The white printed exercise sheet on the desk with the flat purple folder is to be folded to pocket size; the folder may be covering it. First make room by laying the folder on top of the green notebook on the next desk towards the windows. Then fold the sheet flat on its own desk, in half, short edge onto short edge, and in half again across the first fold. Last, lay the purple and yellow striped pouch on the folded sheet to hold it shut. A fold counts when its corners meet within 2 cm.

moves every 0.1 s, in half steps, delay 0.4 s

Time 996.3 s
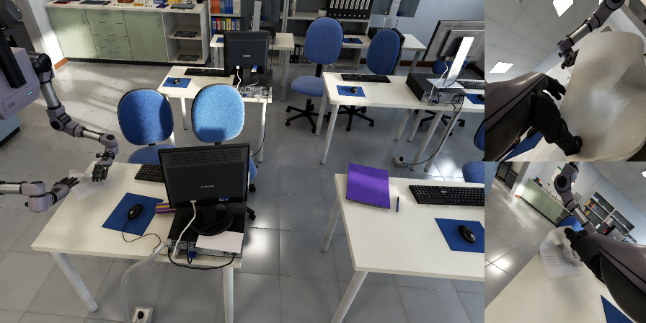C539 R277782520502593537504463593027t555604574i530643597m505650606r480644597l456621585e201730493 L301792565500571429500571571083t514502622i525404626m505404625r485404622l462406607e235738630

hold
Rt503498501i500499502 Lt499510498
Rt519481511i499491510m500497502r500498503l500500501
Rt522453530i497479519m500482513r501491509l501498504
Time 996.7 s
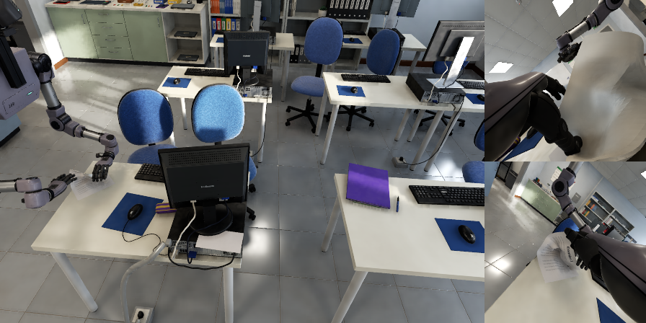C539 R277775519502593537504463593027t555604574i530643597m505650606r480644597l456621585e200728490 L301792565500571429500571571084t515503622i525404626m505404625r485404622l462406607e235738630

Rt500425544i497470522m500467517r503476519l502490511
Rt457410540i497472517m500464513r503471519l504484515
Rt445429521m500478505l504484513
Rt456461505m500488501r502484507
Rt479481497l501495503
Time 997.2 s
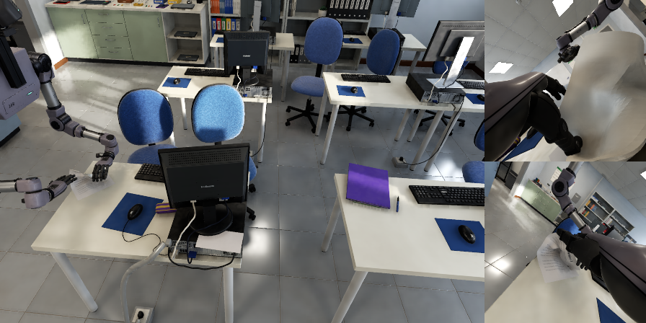C539 R277775519502593537504463593038t573586586i529634607m505644612r480641601l456621586e200728490 L301792565500571429500571571084t515503622i525404626m505404625r485404622l462406607e235738630

Rt490492497
R496492516t495496498
R490480543500502500500
R484472562500504500500 Lt499510498
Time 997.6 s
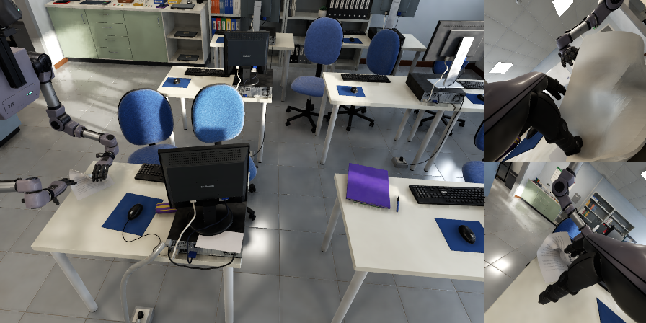C539 R277775519502593537504463593096t525495625i526606624m505609625r483612620l460604602e200728490 L301792565500571429500571571084t515503622i525404626m505404625r485404622l462406607e235738630

R482468568502504500500
R483468566502504500500
R482468568
R486474569500502500500
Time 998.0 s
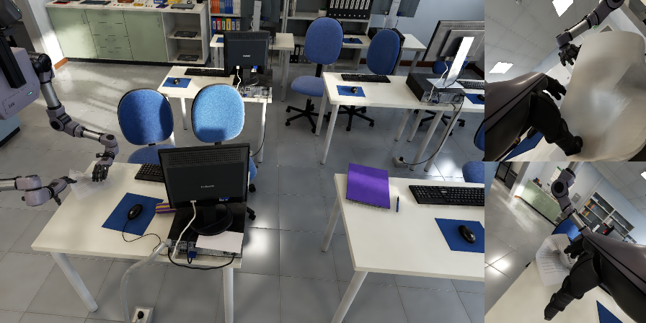C539 R276773523502593537504463593096t515488622i526606624m505606625r484607622l460602603e198729492 L301792565500571429500571571084t515503622i525404626m505404625r485404622l462406607e235738630

R492484570
R500496574
R506510573
R509526559
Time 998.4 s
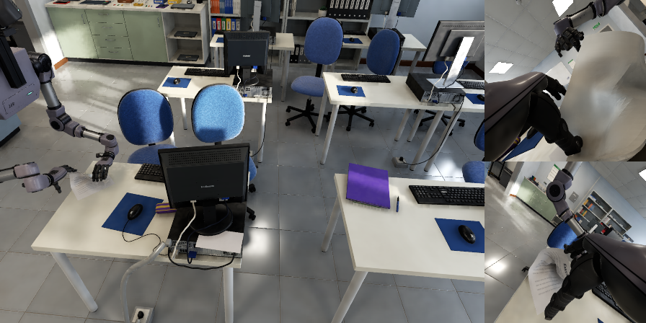C539 R272766537503593537506463593096t515488622i526606624m505606625r484606622l460602603e193732504 L301792565500571429500571571084t515503622i525404626m505404625r485404622l462406607e235738630

R505542532498500502500
R502554511494500501500
R502558502494500501500
R501554496492500500500
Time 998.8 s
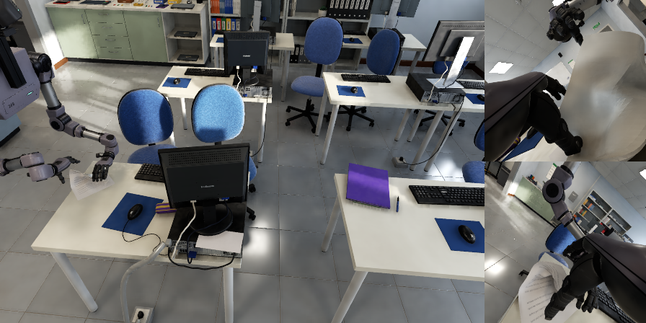C539 R271765553503593537507462592096t515488622i526606624m505606625r484606622l460602603e194736531 L301792565500571429500571571084t515503622i525404626m505404625r485404622l462406607e235738630

R500542484487500501500
R500528471484500500500
R503512462481500502500
R502508457479502501500
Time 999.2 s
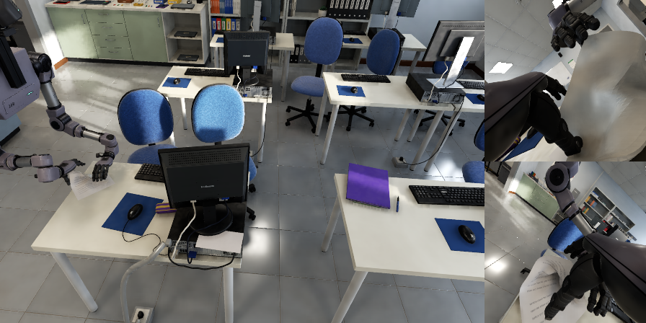C539 R272776557503594535507465593096t515488622i526606624m505606625r484606622l460602603e197736541 L301792565500571429500571571084t515503622i525404626m505404625r485404622l462406607e235738630

R503510458479502501500
R503518462479500503500
R505522462479500503500
R502518472484500500500
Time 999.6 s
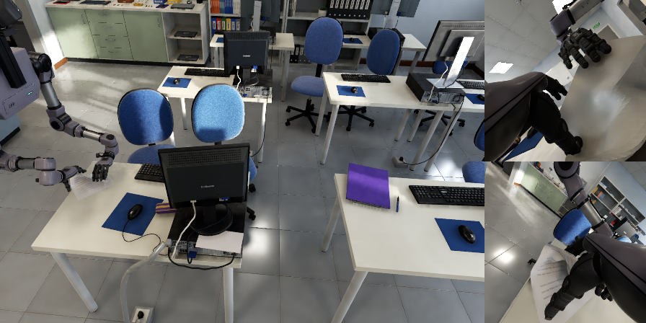C539 R273783551502597525508475597096t515488622i526606624m505606625r484606622l460602603e198736540 L301792565500571429500571571084t515503622i525404626m505404625r485404622l462406607e235738630

R501510486
hold
hold
hold
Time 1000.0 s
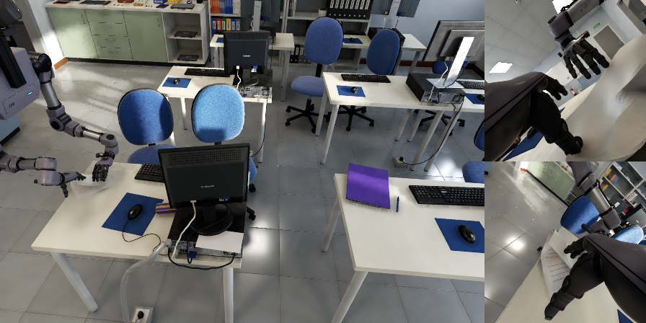C539 R274786542500600510509490599096t515488622i526606624m505606625r484606622l460602603e200737538 L301792565500571429500571571084t515503622i525404626m505404625r485404622l462406607e235738630

hold
hold
hold
hold
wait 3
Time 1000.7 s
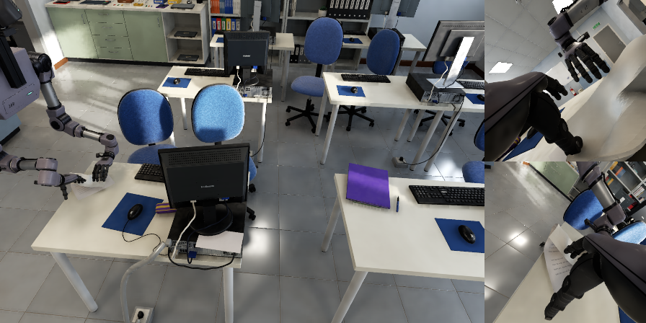C539 R274787540501600506508494599096t515488622i526606624m505606625r484606622l460602603e200737538 L301792565500571429500571571084t515503622i525404626m505404625r485404622l462406607e235738630

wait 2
R502486482504498501500
R505474462508494502500
R514474446514484501500
R519484443520474503500
R524488440524470503500
R526488440524470503500
R526488438522472501500
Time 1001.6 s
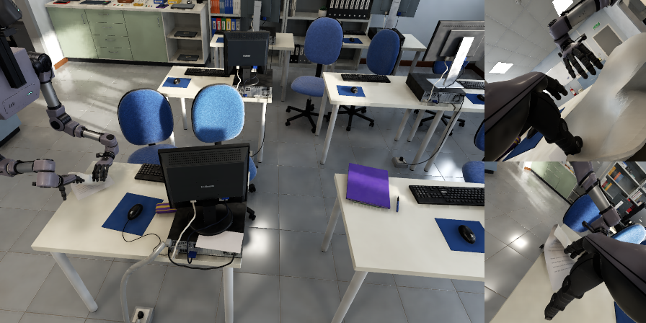C539 R275784535500600510505490599096t515488622i526606624m505606625r484606622l460602603e200737531 L301792565500571429500571571084t515503622i525404626m505404625r485404622l462406607e235738630

R525488444522474501500
R514494464514484501500
R505498489504494501500
hold
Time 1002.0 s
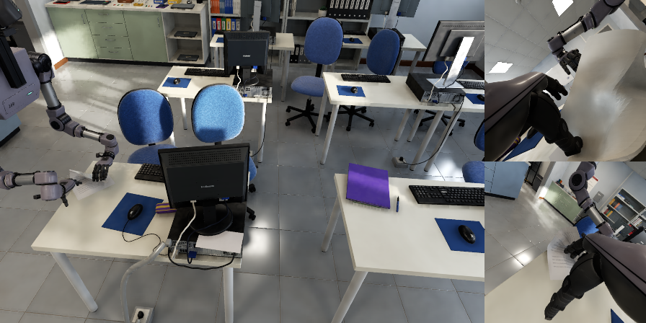C539 R279781524495597524487476596096t515488622i526606624m505606625r484606622l460602603e211736509 L301792565500571430500570571084t515503622i525404626m505404625r485404622l462406607e235738630

hold
hold
Rt500498500l500499501
Rt517508503i501506497m500503500
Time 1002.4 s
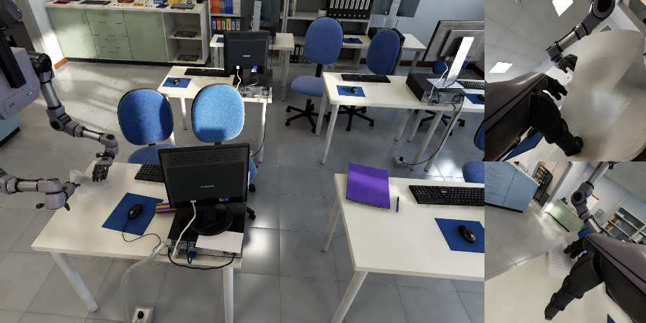C539 R283779517491594533475466591096t515488622i526606624m505606625r484606622l460602603e221733501 L302792565500571430500570571085t515504622i525404626m505404625r485404622l462406607e235738630

Rt548538497i502516492m500512498r499507497l500501499
Rt559569480i503530481m500533489r498516493l499505497
Rt537588460i503527480m500534485r497530483l497513491
Rt495582455m500528484r497531479l495520482
Rt477551470i501507493m500516488l497515486
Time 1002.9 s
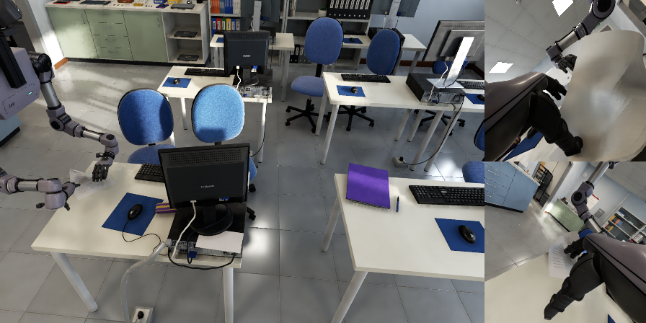C539 R283779517491594533475466591096t519489624i526607624m505607625r484606622l460602603e221733501 L301792565500571430500570571084t515503622i525404626m505404625r485404622l462406607e235738630

Ri501505494m500509491r499507492
Rr500503496
R500506500t496502499i500500499r500501498
R508534502502496500500i501504495m500501499r500501499
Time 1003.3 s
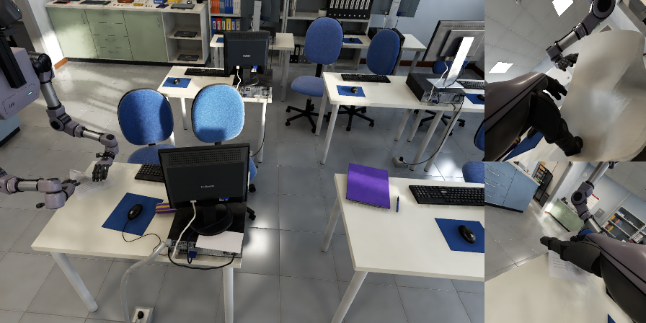C539 R283779517491594533475466591044t578581587i529636605m505644611r481636606l458613595e221734501 L301792565500571430500570571084t515503622i525404626m505404625r485404622l462406607e235738630

R515564506506494501500
R519578508506492501500 Lt499509498
R517578506504490501500
R517576508506490501500
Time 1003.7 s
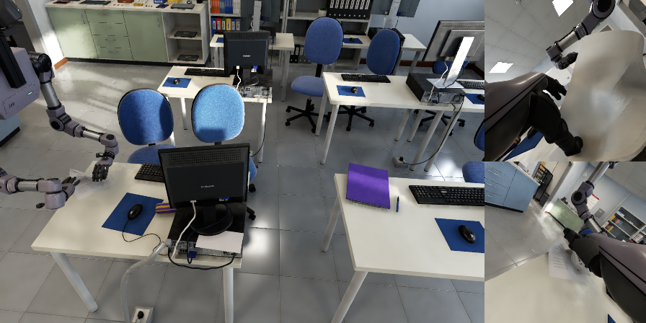C539 R283780517491594533475466591027t556603575i530638603m505653602r480645597l456619589e221734501 L301792565500571430500570571084t515503622i525404626m505404625r485404622l462406607e235738630

R514574511504492501500l499502497
R502560527502490500500
R488542542500490500500
R482532553498490500500
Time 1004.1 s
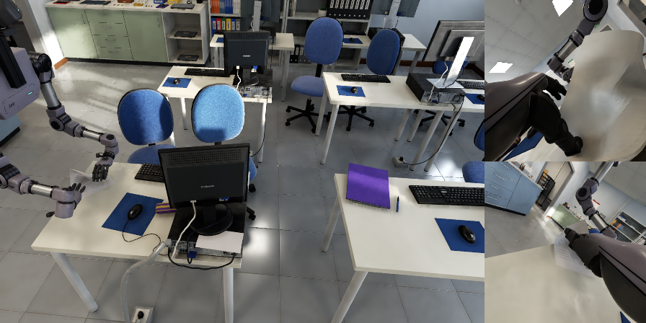C539 R286795518487592536470462587028t555604574i530640601m505653602r480645597l456619589e233733507 L301792565500571430500570571084t515503622i525404626m505404625r485404622l462406607e235738630

R479526555498492500500
R480514553
R478506552
R476500550
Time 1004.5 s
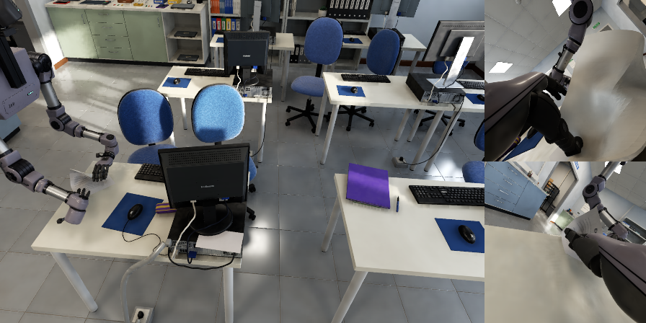C539 R287808524484591538464459584028t555604574i530640601m505653602r480645597l456619589e246730513 L302792565500571430500570571084t515503622i525404626m505404625r485404622l462406607e235738630

R476500550
R478500552
R481504549
R487514532
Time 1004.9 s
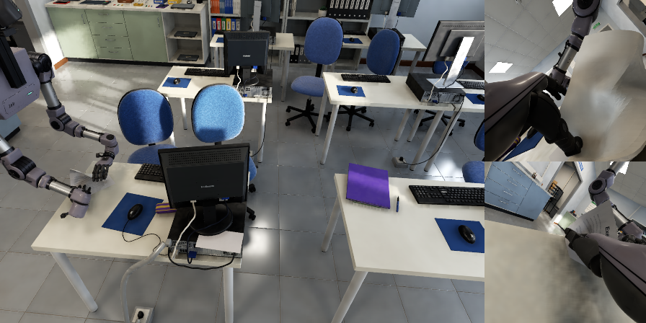C539 R282811535483591537461459583028t555604574i530640601m505653602r480645597l456619589e241733521 L301792565500571430500570571084t515503622i525404626m505404625r485404622l462406607e235738630

R493524515
R498528502
R498526500
R498516500i500503496 L498504502
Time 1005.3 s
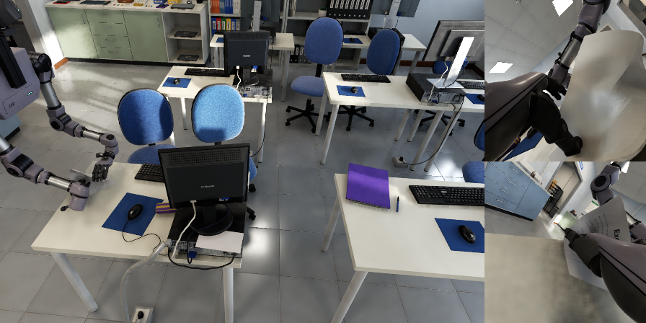C539 R278811545483591537461460583028t555604574i530640601m505653602r480645597l456619589e234736529 L301792565500571430500570571084t515503622i525404626m505404625r485404622l462406607e235738630

Ri500500499l499503497 L497498503
Ri500500499r500499501l499503496 L498480508
Ri500500498 L497462512498502500500
Ri500500498m500498502 L497450514
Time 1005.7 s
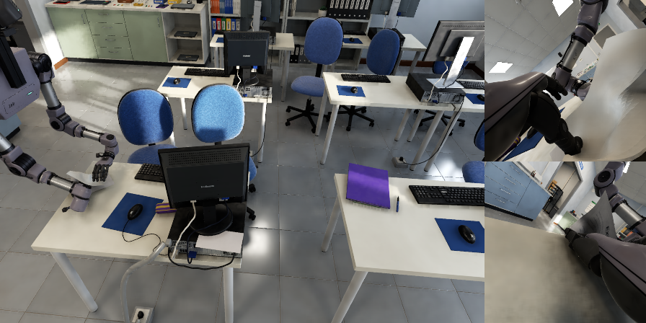C539 R277817548483591538461459582029t555604574i530643598m505654601r480645597l456620588e237735529 L301792565500571430500570571084t515503622i525404626m505404625r485404622l462406607e235738630

Ri500500498l500499501 L500446518500500500500t501494503
Ri500500497m500498503 L500438527502500500500t501490504
Ri500501496l500499501 L499432533504500501500
Ri500502494 L498430534504498501500
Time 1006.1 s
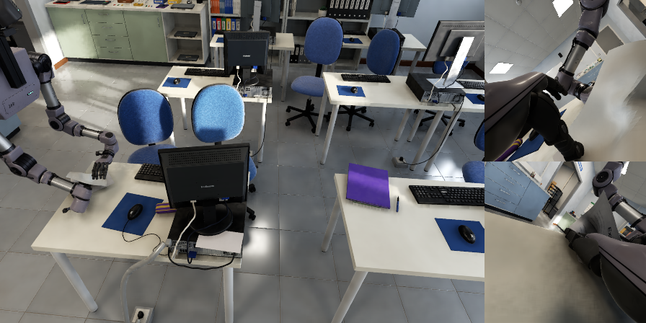C539 R277817548482591538461458582030t555604574i530644597m505655600r480645597l456622585e238735529 L301789566500571429501571571092t514511621i525404626m505404625r485404622l462406607e233738631

Ri500500499m500497504 L499430539506498501500
Ri500499503 L497432549508498500500
Ri500501501m500496504 L496432561512498501500
Ri500500502m500497503r500498502 L494436572518500500500
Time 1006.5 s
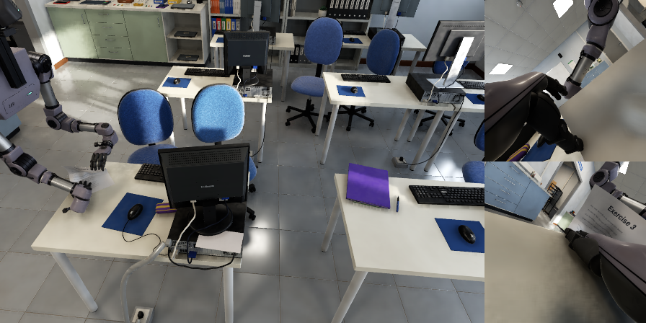C539 R277817548482591538461458582031t555604574i530644596m505655600r480645597l456622585e238735529 L301776571500572430501570572086t515505623i525404626m505404625r485404622l462406607e228738635

Ri500498503m500496504 L495440577520500501500
R500504502m500495505 L493446574520498501500
R496504507498506502500 L495452567518498500500
R494504519498520502500r500498502 L497472540
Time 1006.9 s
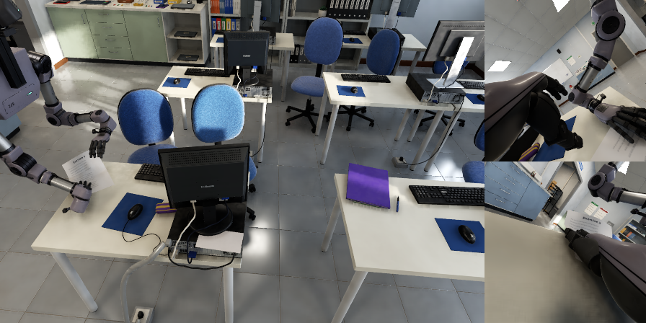C539 R277817548483591538461458582031t555604574i530644594m505655600r480645597l456622585e238735529 L301761581501576435499565576083t515502624i525404626m505404625r485404622l462406607e224738646

R490504533496532499500m500495505
R489504539496538499500m500495505
R489504539496538499500m500495506r500499502 L498502498500500500500
R493504541496540499500i500499502
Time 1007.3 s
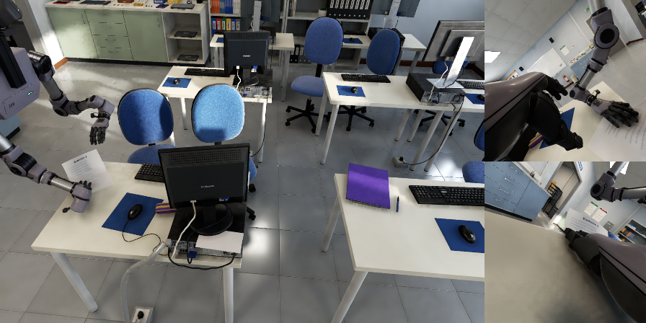C539 R276817549483591538463458583030t555604574i530644596m505654601r480645597l456622585e237735529 L299748599501586448498552586083t515502624i525404626m505404625r485404622l462406607e225733668

R494504544496540499500r500498503
R495504542496540499500i500498502
R495504540496540499500m500494507
R497504540496540501500
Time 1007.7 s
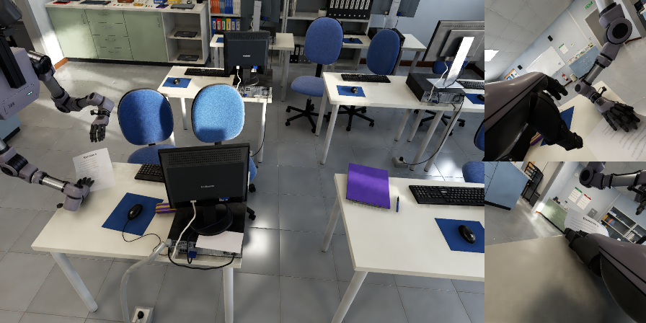C539 R275817556492591541484458589030t555604574i530644596m505654601r480645597l456622585e223738532 L299747600501586449498551586083t515502624i525404626m505404625r485404622l462406607e226731672

R497504538496536501500
R499506524496524501500
hold
Rm500494507
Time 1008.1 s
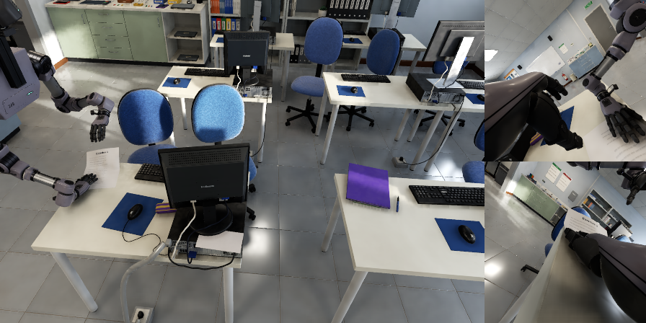C539 R274817565505591542511458590030t555604574i530644596m505654601r480645597l456622585e209738538 L299747600501586449498551586083t515502624i525404626m505404625r485404622l462406607e226732671

R500504500496500501500
R498504500i500498502m500493507
Rr500498502
hold
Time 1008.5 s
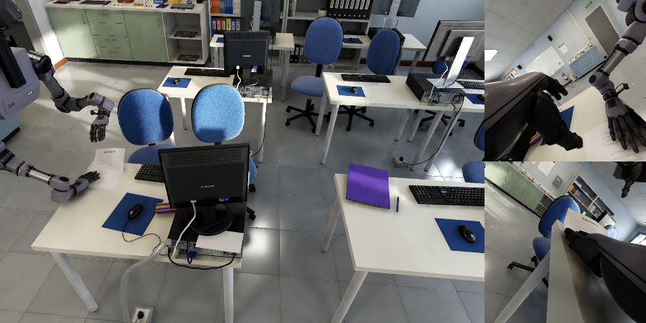C539 R274817570512591541526458587030t555604574i530643596m505654601r480645597l456622585e202737542 L299747600501586449498551586083t515502624i525404626m505404625r485404622l462406607e226732671

hold
L500500500
Rr500498501
hold
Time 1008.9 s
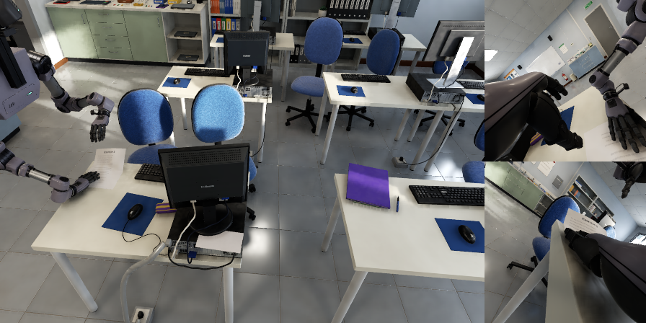C539 R274817570512591541526458587029t555604574i530643597m505654602r480644598l456622585e202737543 L299747600501586449498551586083t515502624i525404626m505404625r485404622l462406607e226732671

hold
Rr500499501
hold
R498504498r500499502
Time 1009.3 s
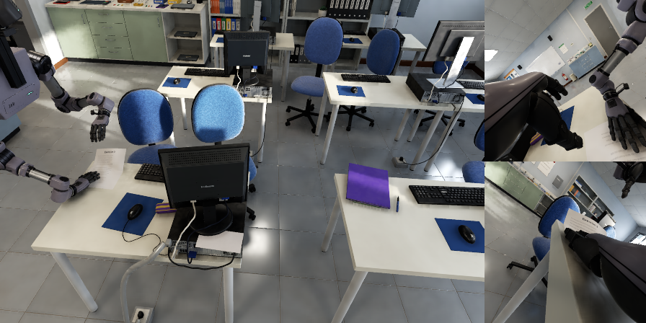C539 R274817570512591541526458587029t555604574i530643597m505653602r480644598l456622585e202737543 L299747601501586449498551586083t515502624i525404626m505404625r485404622l462406607e226732671

R501488496496498501500i500499502
R505470495495494503500r500499501
R510456494495490503500i500501500r500501499
R512452494498490502500i500501499m500503497
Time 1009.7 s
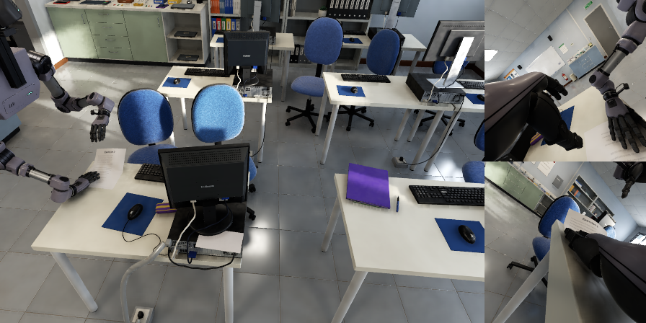C539 R274817570512591540526458587029t555604574i530643597m505654602r480644598l456622585e202737543 L299747600501586449498551586083t515502624i525404626m505404625r485404622l462406607e226732671

R512454494498490502500i500501498m500505495
R509458496498492502500i500502497m500505495
R507472497i500502498m500503497
R502490498500498500500
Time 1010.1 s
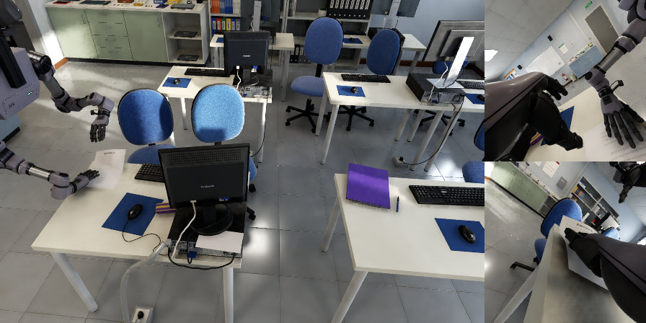C539 R275812569510592539522460589026t555604574i530643598m505647608r480643599l456622585e202736544 L299747600501586449498551586083t515502624i525404626m505404625r485404622l462406607e226732671

hold
R500500500i500501498
hold
Ri500499500
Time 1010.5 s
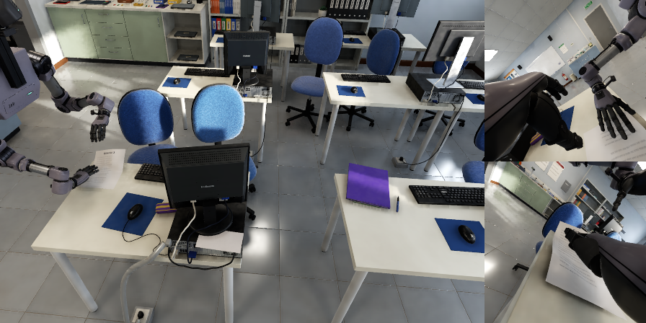C539 R277803568507592538518461590029t555604574i530643598m505653602r480644598l456622585e202736546 L299747600501586449498551586083t515502624i525404626m505404625r485404622l462406607e226732671

Ri500499501 B497496506
B491487520
B484474537
B477463552
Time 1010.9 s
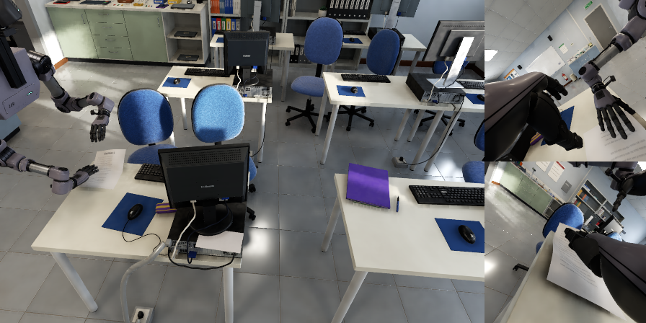C539 R277803568507592538517461591030t555604574i530644596m505654602r480644598l456622585e202736546 L299747600501586449498551586083t515502624i525404626m505404625r485404622l462406607e226732671

B473456561
B471453567
B472455565
B474459560
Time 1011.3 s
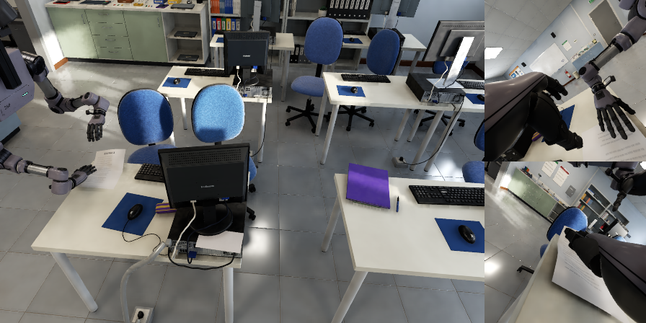C539 R273803567504592539510461592030t555604574i530643597m505654602r480644598l456622585e200736541 L292746601505586450492551586083t515502624i525404626m505404625r485404622l462406607e217731667

B479466549
B486477533
B494490515
hold
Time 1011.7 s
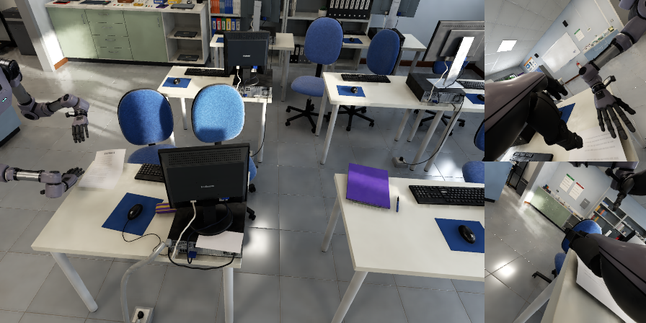C539 R260803561497592538492461592030t555604574i530643597m505654602r480644598l456622585e194736522 L272747598515586451475551583083t515502624i525404626m505404625r485404622l462406607e186731649

hold
hold
hold
hold
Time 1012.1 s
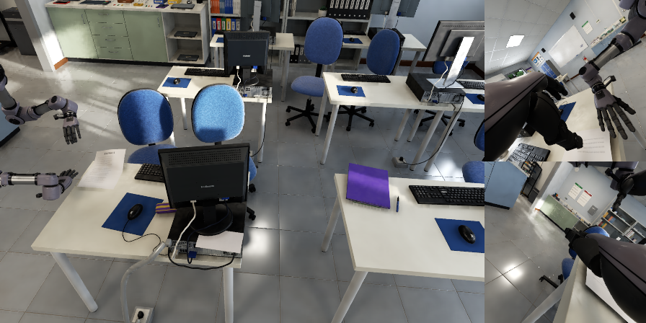C539 R255803557493592538485461591030t555604574i530643597m505654602r480644598l456622585e193736511 L264747595519586453468551580083t515502624i525404626m505404625r485404622l462406607e171732636

hold
R507500504 L509504514499494514500t500503500i500498500m500498500r500498500l500498499
R515500506500502500500 L519510527496486528500t500506500i501494500m500494500r499494500l499495498
R523500507 L525512532495484532500t500509499m500491500r499493500l498493497
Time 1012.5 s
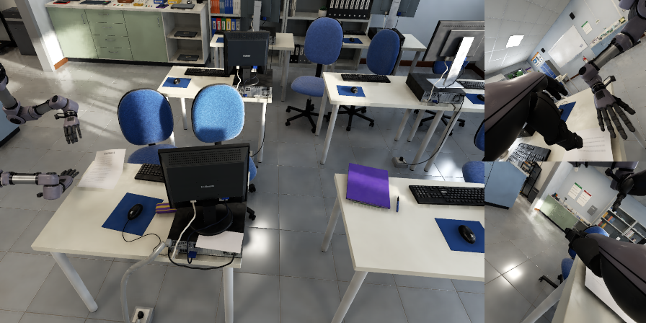C539 R256803558493592538485461591030t555604574i530643597m505654602r480644598l456622585e193736511 L265747595519586453469551580083t515502624i525404626m505404625r485404622l462406607e172732637

R521500507500504500500 L525512532497484532500t501507499i501493499m500492500r499493500l498493496
R519500504 L523512532497484532500r500495500
R517500506502502500500 L522512532497482532500
R519500506502502500500 L523512534497482532500l500499500
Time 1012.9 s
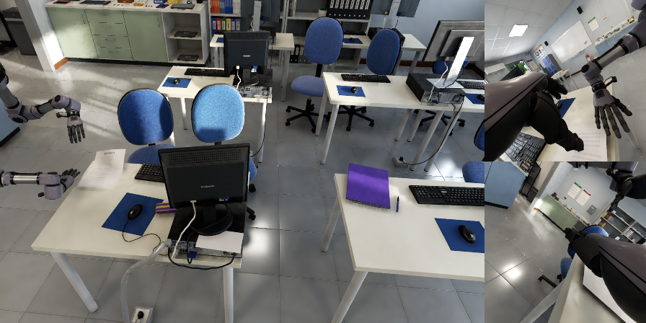C539 R258803559494592538486461591030t555604574i530643597m505654602r480644598l456622585e194736511 L267748599510587452457548577092t515507624i525399626m505400625r484400622l462404606e174731639

R519500506500504500500 L523514534496484534500
R519500506 L523514532497484532500l500501501
R519500506500502498500 L522514532497484530500l500501500
R519500506502502498500 L523514532497484532500
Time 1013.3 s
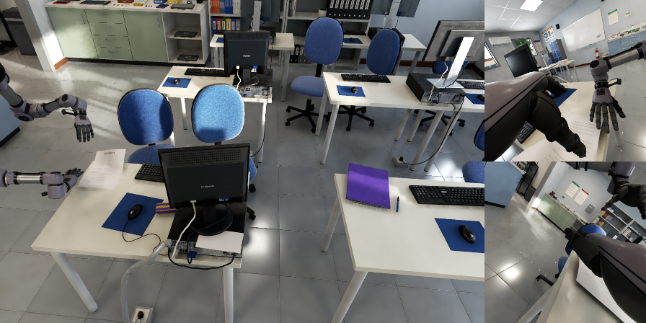C539 R262803560494592539487460591030t555604574i530643597m505654602r480644598l456622585e198737512 L271751606495586449438537569096t515512623i526396625m505394625r484394622l460398603e180730643

R519500506502504500500 L523512532497484532500
R519500504 L523514532497484532500
R519500506500502500500 L521514534497484532500
R519500506500502500500 L523514534497484532500
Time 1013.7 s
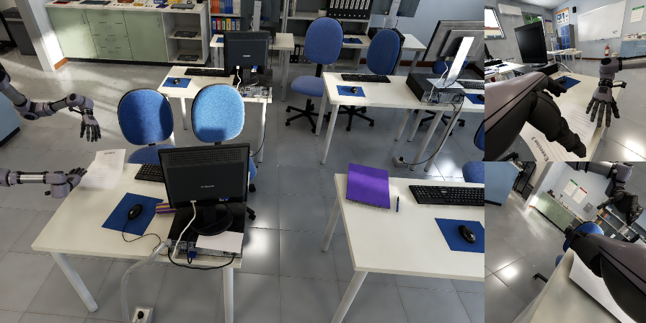C539 R266803561496592539489460591030t555604574i530643597m505654602r480644598l456622585e201737512 L276753613481581445423522559096t515512623i526396625m505394625r484394622l461400604e187730646

R519500506500504500500 L523514534497484532500
R519500506 L523514534497484532500
R519502506500502500500 L521516534497484532500
R519502506500502500500 L522516532497484532500
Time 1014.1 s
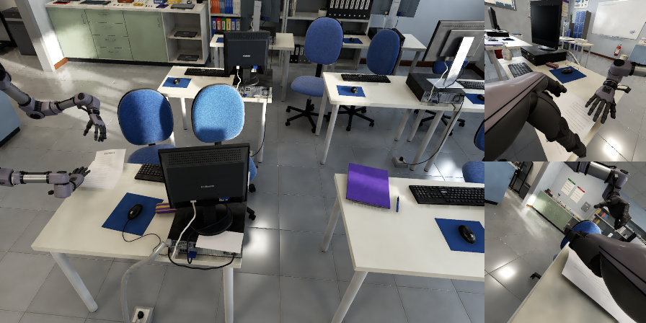C539 R270803563496592540491460591030t555604574i530643597m505654602r480644598l456622585e204737513 L280756620469573439413504549096t515512623i526396625m505394625r484394622l461401605e194729647

R519502504502504500500 L522518532497484530500
R525506506 L526528539497482522500
R533510508500504498500 L533540544496480509500
R541514511 L540554550495478495500
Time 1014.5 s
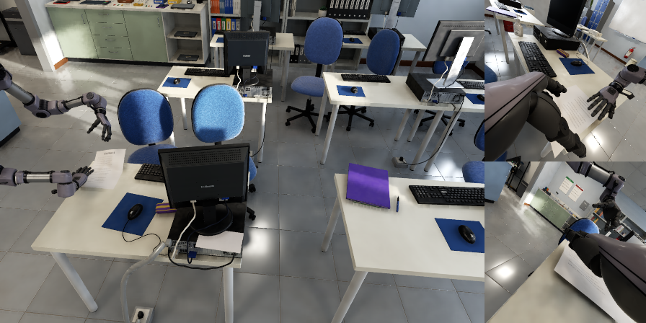C539 R274803564497592540493460591030t555604574i530643597m505654602r480644598l456622585e208737514 L284759626461564433409486540096t515512623i526396625m505394625r484394622l461401605e202727648

R541520509500504500500 L543566553497476485500
R543524508 L541574553498476481500
R541526507500504500500 L539576544498476481500
R527528506 L526578520500480484500
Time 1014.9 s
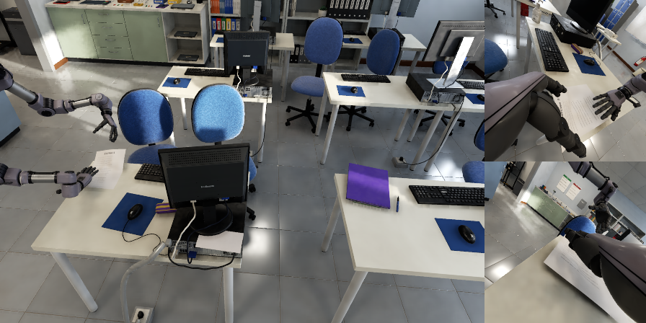C539 R280805566498591541495459591030t555604574i530643597m505654602r480644598l456622585e213737514 L291765635462554425408473527096t515512623i526396625m505394625r484394622l461401605e210725649

R512532503 L510576494501486486500
R500536498 L497580477503488488500
R498532498 L495572470502490492500
R500520500 L495550460503494495500
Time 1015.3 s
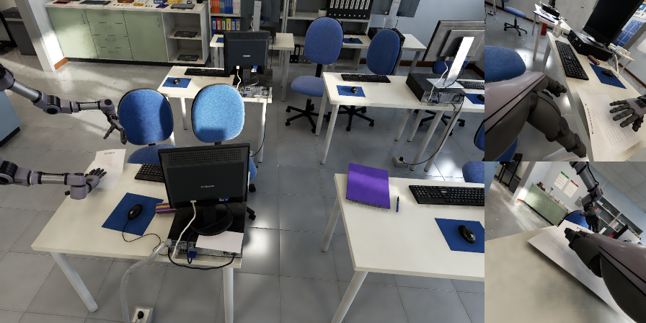C539 R289810568499591541498459591030t555604574i530643597m505654602r480644598l456622585e225736514 L300781645482555419402485511096t516512623i526396625m505394625r484394622l461401605e219722650

R502508502 L497524452
R498506500m500499501 L492512445
L493502441500498500500
Rm500498502 L494496443
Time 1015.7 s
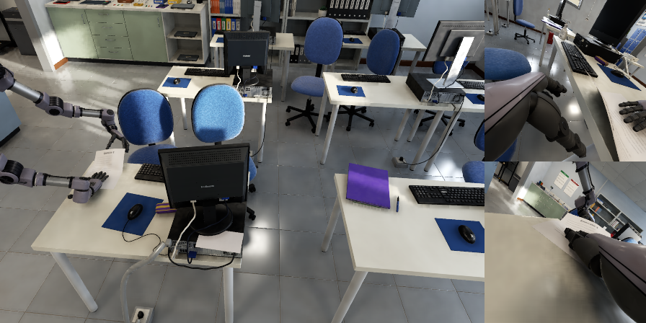C539 R290817568499591541498459591030t555604574i530643596m505654601r480645597l456622585e232734514 L300797640493556418400492503096t516512623i526396625m505394625r484394622l461401605e225721646

Ri500499502 L494490445502500498500
Ri500498502m500497503 L496474456507500495500
L494458464509498496500
Ri500498502r500498502 L493452466512498494500
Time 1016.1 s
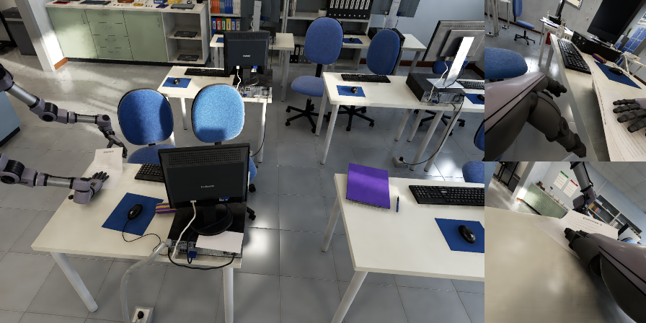C539 R290817568499591542498458591031t555604574i530644596m505655600r480645596l456622585e233734514 L299799630494558418400493502096t516512623i526396625m505394625r484394622l461401605e217728640

Rm500497503 L497454460510498494500
Ri500498503 L496458456508500494500
Rm500497504 L494462454508502494500
Rr500499502 L495474450507504495500
